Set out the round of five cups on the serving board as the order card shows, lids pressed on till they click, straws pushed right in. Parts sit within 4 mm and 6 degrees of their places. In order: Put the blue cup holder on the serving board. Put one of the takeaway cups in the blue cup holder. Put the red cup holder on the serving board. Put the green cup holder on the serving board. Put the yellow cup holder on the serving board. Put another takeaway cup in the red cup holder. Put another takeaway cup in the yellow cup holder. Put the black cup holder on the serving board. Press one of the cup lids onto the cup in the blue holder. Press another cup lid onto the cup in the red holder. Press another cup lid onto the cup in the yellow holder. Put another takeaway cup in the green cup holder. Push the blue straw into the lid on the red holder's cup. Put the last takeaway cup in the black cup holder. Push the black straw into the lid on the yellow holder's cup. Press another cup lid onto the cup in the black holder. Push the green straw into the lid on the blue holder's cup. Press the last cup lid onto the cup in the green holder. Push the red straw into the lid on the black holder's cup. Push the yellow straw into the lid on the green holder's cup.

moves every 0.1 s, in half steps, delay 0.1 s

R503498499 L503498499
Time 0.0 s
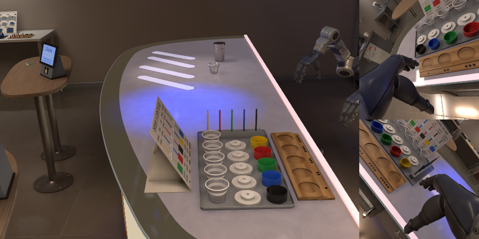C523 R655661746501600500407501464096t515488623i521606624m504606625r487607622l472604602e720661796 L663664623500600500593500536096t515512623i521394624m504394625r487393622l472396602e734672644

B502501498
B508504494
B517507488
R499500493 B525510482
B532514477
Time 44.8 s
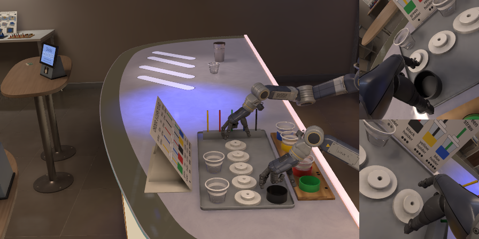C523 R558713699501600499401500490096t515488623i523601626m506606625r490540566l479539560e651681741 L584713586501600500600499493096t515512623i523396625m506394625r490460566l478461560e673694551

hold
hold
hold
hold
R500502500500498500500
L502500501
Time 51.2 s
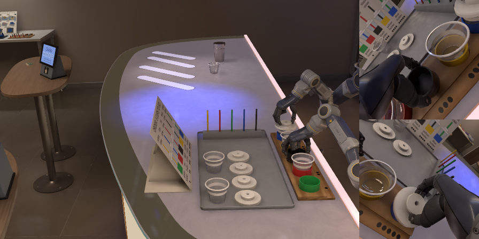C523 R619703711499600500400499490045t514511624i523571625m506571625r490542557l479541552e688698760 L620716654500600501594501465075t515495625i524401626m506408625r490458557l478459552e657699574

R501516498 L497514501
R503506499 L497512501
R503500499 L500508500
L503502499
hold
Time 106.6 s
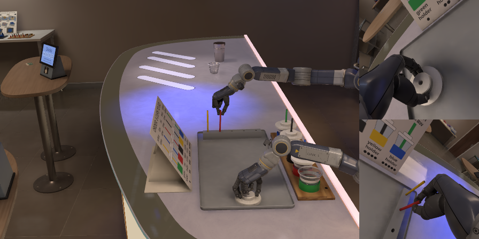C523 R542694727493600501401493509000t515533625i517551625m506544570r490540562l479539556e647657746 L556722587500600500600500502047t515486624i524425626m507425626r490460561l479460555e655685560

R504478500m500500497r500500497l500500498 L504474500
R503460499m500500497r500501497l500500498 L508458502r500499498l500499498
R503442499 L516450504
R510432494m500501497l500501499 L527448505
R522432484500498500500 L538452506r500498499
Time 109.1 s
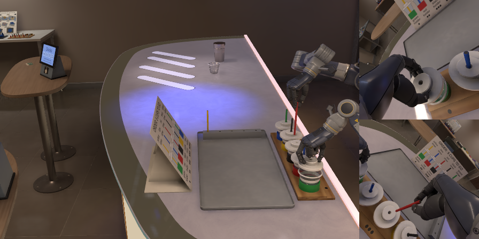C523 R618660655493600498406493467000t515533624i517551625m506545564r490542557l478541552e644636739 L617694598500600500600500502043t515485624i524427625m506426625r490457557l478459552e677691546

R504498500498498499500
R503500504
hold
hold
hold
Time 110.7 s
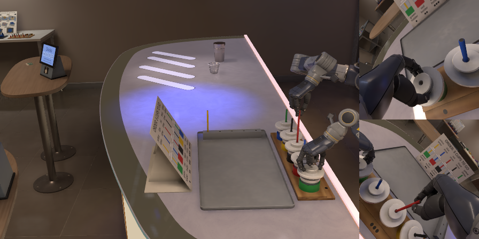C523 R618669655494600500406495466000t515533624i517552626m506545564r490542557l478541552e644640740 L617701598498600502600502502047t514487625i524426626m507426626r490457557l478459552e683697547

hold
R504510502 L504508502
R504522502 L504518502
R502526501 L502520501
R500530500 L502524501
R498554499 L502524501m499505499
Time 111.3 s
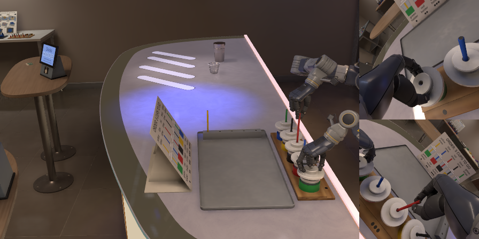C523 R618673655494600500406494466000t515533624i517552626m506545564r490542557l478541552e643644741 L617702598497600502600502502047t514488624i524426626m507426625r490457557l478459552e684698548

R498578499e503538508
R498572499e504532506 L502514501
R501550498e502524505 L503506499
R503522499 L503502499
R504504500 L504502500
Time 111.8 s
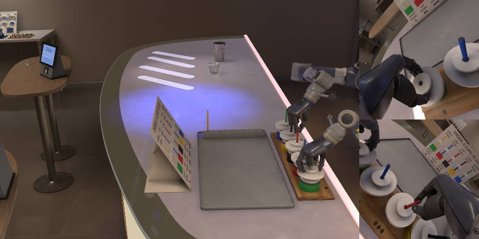C523 R618690655494600500406495466000t515533624i517552626m506545564r490542557l478541552e644651742 L617702598499600502600501502047t514488624i524426626m506426625r490457557l478459552e683697548

R504500502
hold
Rt501507498i500497499 Lt501492499i500503499m500503499
R502498501t500502500i500499500 L502500501t500497500i500501500m500501500
Rt500499500i500501500 Lt500501500i500499500m500499500
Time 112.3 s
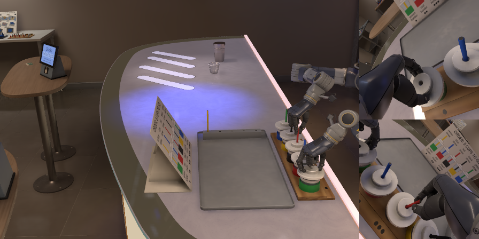C523 R618690655494600500406495466001t515533624i516552626m506545564r490542557l478541552e644651742 L617702598499600502600501502048t514488624i524425626m506426625r490457557l478459552e683697548

R502496501t500498500i500502501 L503498499t500502500i500498500m500498500
R502490501t500497499i499504500 L503494499t500503500i500497500m500497500
R502466501t500497499i499505500 L502482501t500504500i500496500m500496500
R501442503t500493500i498513500m500499504r500499504l500500502 L502468501t500510500i500486500m500486500r500500503l500501502e480476490
R491438509500504500500t500496501i499511500m500497505l501498505 L501464498t501506500m500488500r500502506l501502503e479472489
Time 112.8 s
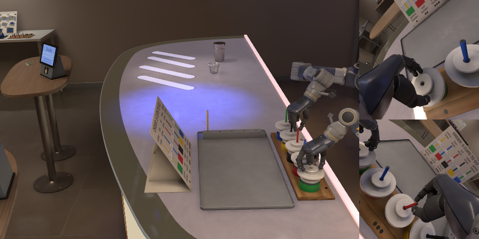C523 R618682655494600500406494466009t515528624i516558626m506545565r490542558l478541552e644648742 L617699598498600502600502502061t514494625i524418626m506418626r490457558l478459553e681695547

R477448522497508501500t500500501i499507500m500499504l500499504 L498466495t501502500r500501504l501501505e480476490
R454466542492514503500t500503500m500500502r500500502l500500503 L495470488i500498500r499500503
R434484559491520504500m500500502r500500502l500500502 L491474482r500500502l500500503
R423498566489522503500m500500502r500500502e527518540 L486478475r500500502
R423506568489522503500m500500502r500500502l500500501e527518539 L483480467l500500502
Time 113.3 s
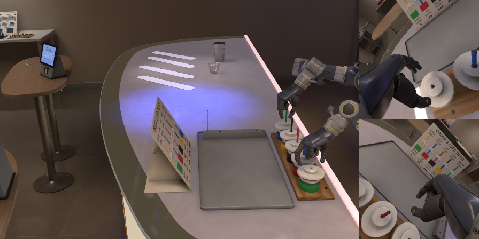C523 R603675667492599494402491480011t515528624i515565626m507543570r490541563l478540558e649648750 L615691594499600502600501502071t515496624i524409626m506410625r490459564l479461558e678689544

R423510568491524504500m500500502r500500502l500500501 L481484459500498500500r500501501
R422510566490524506500m500500502r500500502 L477488452r500501501
R422510566488524505500m500500502 L475492452r500501501
R423510568489524503500r500499501l501499501e512518513 L474496451
R423508568491522504500m499501502e509514509 L474496449498498499500r500500501
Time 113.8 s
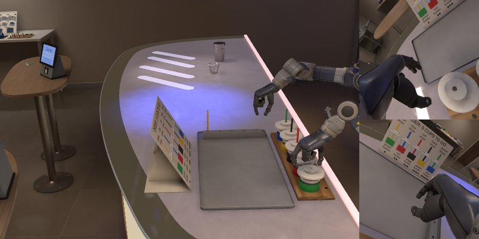C523 R580678685487598487401487504011t515528624i515565626m507543573r490541565l478540559e653654756 L608688581499600502600501503071t515496624i524409626m506410625r490460565l479461560e680687541

R423508568490524506500e502512501 L474494449
R423510566488524505500 L474496451
R423510566490524506500 L475496452499498502500
R422508566490524506500 L479496453
R422510566489524503500e485504481 L481496459e502486492
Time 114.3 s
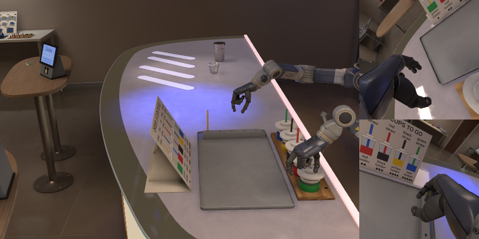C523 R557681704479596481405485528011t515528624i515565626m506544574r490540566l479539559e653658754 L600687567499600501600501504071t515496624i524409626m506410625r490460566l479461560e681685540

R423510566491524504500e482498477 L483496467498498499500
R423508566490524506500e477500470 L488496476
R423508564490522506500e474502462 L495498488
R425508563490522506500e465494453
R437506553491520504500
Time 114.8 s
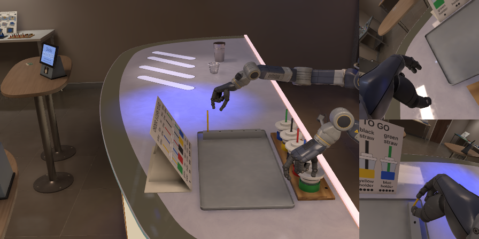C523 R535684722471593477414486549011t515528624i515565626m506544574r490540566l479539559e646657746 L597687561500600500600500505071t515496624i524409626m506410625r490460566l479461560e681682538

R453502539494516504500
R474500520498510504500
hold
hold
hold
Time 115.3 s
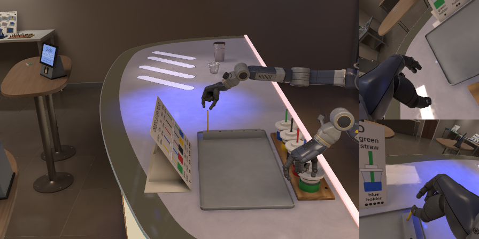C523 R527684727468592477418486556011t515528624i515565626m506544575r490540566l479539559e643656740 L597687561500600500600500505071t515496624i524409626m506410625r490460566l479461560e681682538

R503520499499500502500
R504540497497498501500
R503540499
R503530499
R504516500
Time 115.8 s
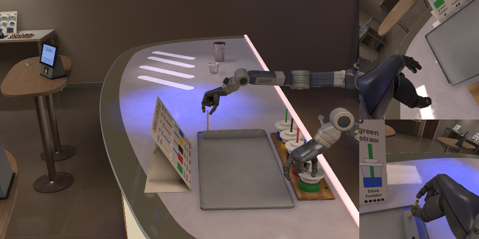C523 R527693727468592476418486556011t515528624i515565626m506544574r490540566l479539559e643660740 L597687561500600500600500505071t515496624i524409626m506410625r490460566l479461560e681682538

hold
hold
hold
R503500499t500504500i501494500
Ri501493500
R504500502t500504500i501493499
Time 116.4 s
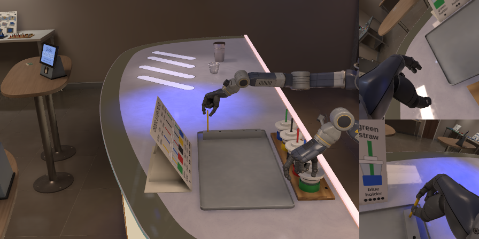C523 R527694727468592476418486555006t515531624i516561626m506544575r490540566l479539559e643661740 L597687561500600500600500505071t515496624i524409626m506410625r490460566l479461560e681683538

R504500502t500504500i501493499
Rt500504500
Rt500504500i500496500
Rt500501500i500499500
Rt500505498i500495498m500500498r500500499l500500499
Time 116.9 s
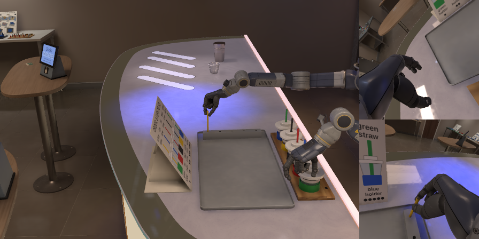C523 R527694727468592476418486555000t515535625i516555626m506544575r490540566l479539559e644661740 L597687561500600500600500505071t515496624i524409626m506410625r490460566l479461560e681682538

Rt500506498i501493497m501500497r500500497l500500497
Rt500508498i501493498m501500497
R504496500m500500497r500500497l501500497
R504484500t501507498m500500497r500500497
R504468502i501493497m500500497r500500497l501501498
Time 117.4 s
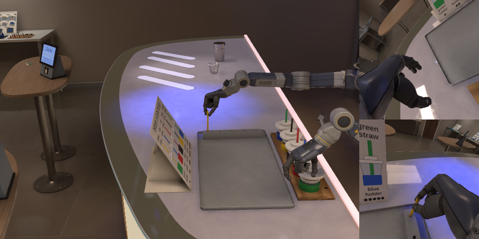C523 R528693727468592476418486556000t515536624i516554626m506544570r490540562l479539556e644660740 L597687561500600500600500505071t515496624i524409626m506410625r490460566l479461560e681683538

R504450500
R505440498m500500497r500501498l500501498e494466495
R511430488500498500500e496460498
R523430473500496500500m500500497r499501498
R539444450501492498500m500501498l500501499
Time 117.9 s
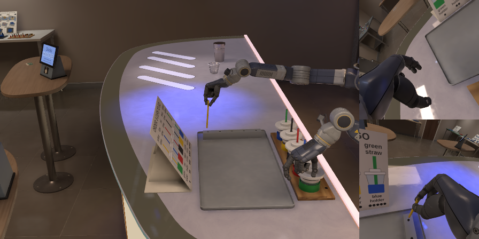C523 R530676724468592475417486554000t515535624i516554625m507544566r490541559l479541553e643652741 L597687561500600500600500505071t515496624i524409626m506410625r490460566l479461560e681683538

R554460429501488498500
R561476419498486499500i501494498r500501499
R564488414499486497500e509502513
R563492411499484497500e504500506
R563492411499484497500e500502500
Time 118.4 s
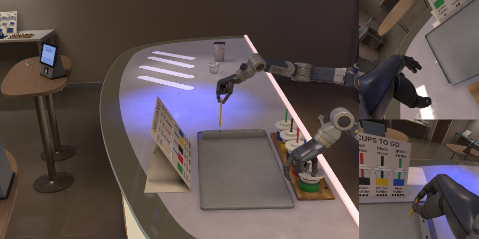C523 R546669702473592472411487543000t515535624i516554625m507545565r490542557l479541552e646652746 L597687561500600500600500505071t515496624i524409626m506410625r490460566l479461560e681682538

R565492412499484497500e499504497
R565490412499484497500e496498494
R565492412497486496500e491494487
R563492411499486497500e487494482
R563492411499484497500e485496477
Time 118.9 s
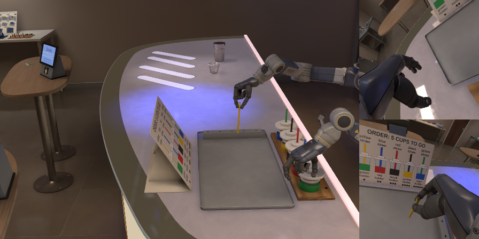C523 R563667677478592468406488531000t515535624i516554625m507545565r490542557l479541552e645651744 L597687561500600500600500505071t515496624i524409626m506410625r490460566l479461560e681683538

R563490411499484497500e483496471
R564490414499484497500e484490469
R564492414499484497500
R564490414499486497500
R564490414499486497500
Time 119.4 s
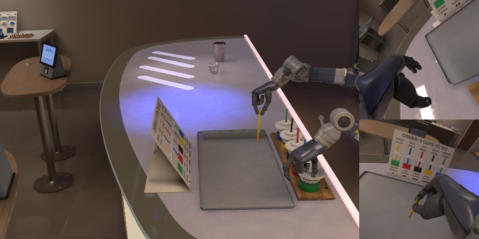C523 R581665652485592465402491517000t515535624i516554625m507545565r490542557l479541552e640649735 L597687561500600500600500505071t515496624i524409626m506410625r490460566l479461560e681683538

R564492414499484497500e482484451
R562490413498484499500
R562490413500486500500
R564490414499486497500
R563490416499486497500e489486434
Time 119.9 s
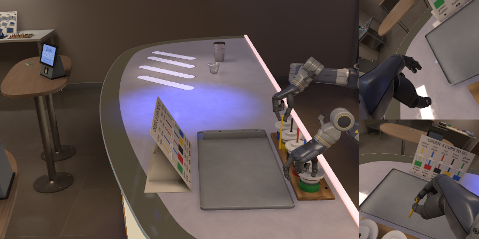C523 R599663626492592463400492502000t515535624i516554625m507545565r490542557l479541552e636645719 L597687561500600500600500505071t515496624i524409626m506410625r490460566l479461560e681683538

R563490416498484499500e493480434
R564490414498484499500
R562492417498486499500
R552492428498488499500
R542494445500490500500
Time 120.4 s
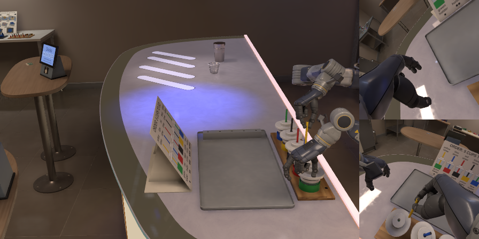C523 R615661603498592462401494489000t515535624i516554625m507545565r490542557l479541552e635642700 L597687561500600500600500505071t515496624i524409626m506410625r490460566l479461560e681683538

R523494472500494500500
hold
R502498505
hold
hold
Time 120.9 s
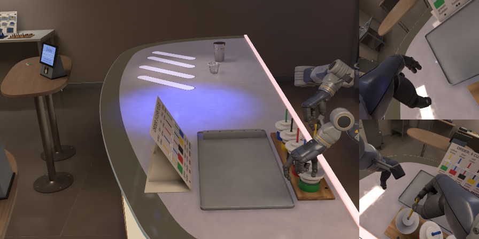C523 R618660599499592462401494486000t515535624i516554625m507545565r490542557l479541552e636642696 L597687561500600500600500505071t515496624i524409626m506410625r490460566l479461560e681683538

hold
R502518501e499504502
R499534502e498510504
R498534504
R501526503
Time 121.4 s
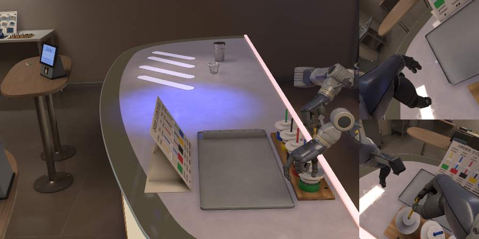C523 R617666599499592462401494486000t515535624i516554625m507545565r490542557l479541552e635644698 L597687561500600500600500505071t515496624i524409626m506410625r490460566l479461560e681682538

R504518502
R504512502
hold
hold
hold
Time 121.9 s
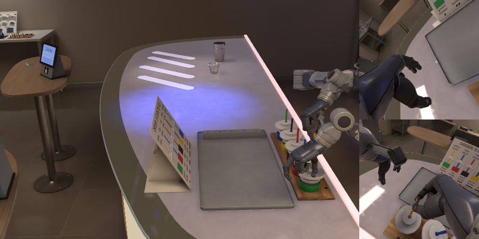C523 R617669599499592462401494486000t515535624i516554625m507545565r490542557l479541552e635646698 L597687561500600500600500505071t515496624i524409626m506410625r490460566l479461560e681682538

hold
hold
R502498505
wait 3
R504520502
R504546502
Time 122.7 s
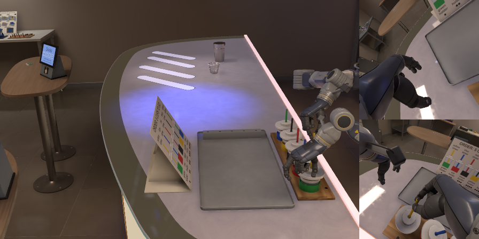C523 R617671599499592462401494486000t515535624i516554625m507545565r490542557l479541552e635647698 L597687561500600500600500505071t515496624i524409626m506410625r490460566l479461560e681682538

R501568503e498534508
R503580504e500540509
R503570504e501540507
R504550502e502528501
R504526502e501510498
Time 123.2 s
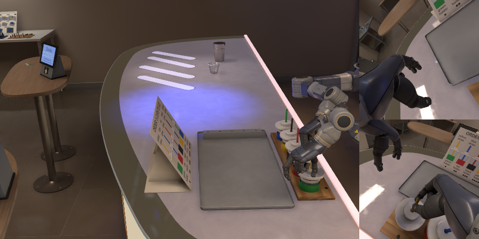C523 R617689599499592462401494486000t515535624i516554625m507545565r490542557l479541552e635656700 L597687561500600500600500505071t515496624i524409626m506410625r490460566l479461560e681682538

Re500502500
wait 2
Rt501505499i501495499
R501498503t500502500i500498500
R504496502t500499500i500501500
R504490502t500498500i500502500
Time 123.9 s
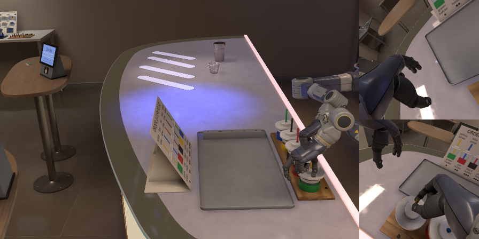C523 R617690599499592462401494486000t515535625i516555626m507545565r490542557l479541552e635656700 L597687561500600500600500505071t515496624i524409626m506410625r490460566l479461560e681683538

R502466501t500497499i500503499
R499440502t500496500i499504500
R492436503t500489500i499514500m500500502r500500503l500499502
R483444503t500481500i499521500m500499507r500499504l501497503e500468496 Le497498501
R465444502t500476500i499526500l501498503e501468494
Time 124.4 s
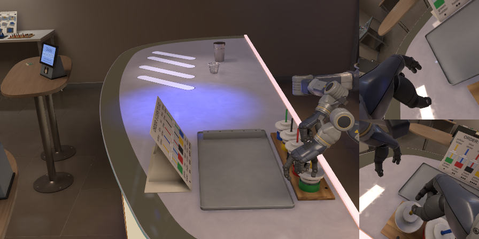C523 R616678599499592462401494486014t515526624i516565625m507545566r490541559l478541553e635650699 L597687561500600500600500505071t515496624i524409626m506410625r490460566l479461560e681682538

R449440503t500474500i500526500m500500505r500500502l501498503e502468496
R442440504t500474499i500522500m500500503r500500502l500500502
R442442504t500482498i500517498r500500502l500500502
R453454503i500510498r500500502l500500502
R467466503m500500501r500500502
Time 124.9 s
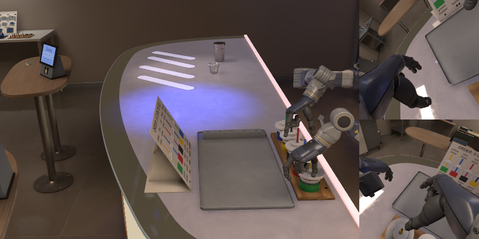C523 R601663599500592462401494486069t515489623i515602625m507544573r490541563l479539558e635643697 L597687561500600500600500505071t515496624i524409626m506410625r490460566l479461560e681683538

R483480503r500500502l500500501
Rl500501501
hold
hold
hold
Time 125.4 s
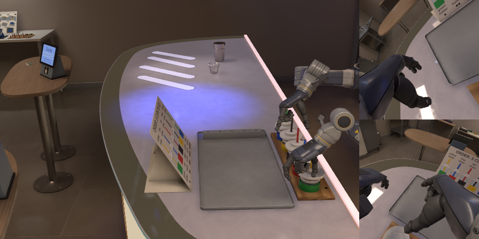C523 R597659599500592462401494486072t515488623i515606624m507544574r490541566l479539559e636642697 L597687561500600500600500505071t515496624i524409626m506410625r490460566l479461560e681683538

hold
hold
hold
hold
hold
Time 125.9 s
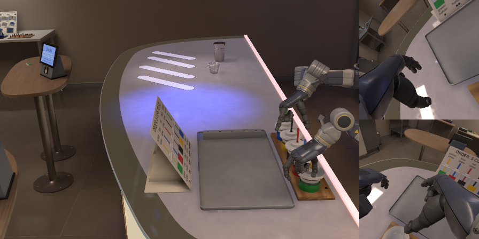C523 R597660599499592462401494486072t515488623i515606624m507544574r490541566l479539559e636642697 L597687561500600500600500505071t515496624i524409626m506410625r490460566l479461560e681683538

hold
hold
hold
hold
hold
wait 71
done
